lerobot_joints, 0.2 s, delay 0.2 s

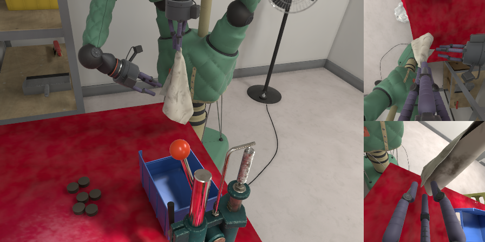R joints -5 61 1 67 25 87 -11, 528 36 900, -58 60 -56, 3 70 72, 33. L joints -20 6 27 85 -23 69 95, 490 100 1057, 4 3 -100, 91 -42 2, 5. Torso joints 155. Camera 1326 480 1442, -74 -30 -60, -42 90 7
{"right_j1.pos": -5.2, "right_j2.pos": 61.2, "right_j3.pos": 1.3, "right_j4.pos": 67.3, "right_j5.pos": 25.0, "right_j6.pos": 86.8, "right_j7.pos": -11.4, "right_grip.pos": 32, "left_j1.pos": -20.4, "left_j2.pos": 6.1, "left_j3.pos": 26.8, "left_j4.pos": 85.4, "left_j5.pos": -23.1, "left_j6.pos": 69.0, "left_j7.pos": 94.9, "left_grip.pos": 5, "t1.pos": 155.1}

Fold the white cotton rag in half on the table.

{"right_j1.pos": -6.8, "right_j2.pos": 59.7, "right_j3.pos": 3.9, "right_j4.pos": 71.6, "right_j5.pos": 26.2, "right_j6.pos": 81.5, "right_j7.pos": -12.6, "right_grip.pos": 29, "left_j1.pos": -20.4, "left_j2.pos": 6.1, "left_j3.pos": 26.8, "left_j4.pos": 85.4, "left_j5.pos": -23.1, "left_j6.pos": 69.0, "left_j7.pos": 95.0, "left_grip.pos": 0, "t1.pos": 155.1}
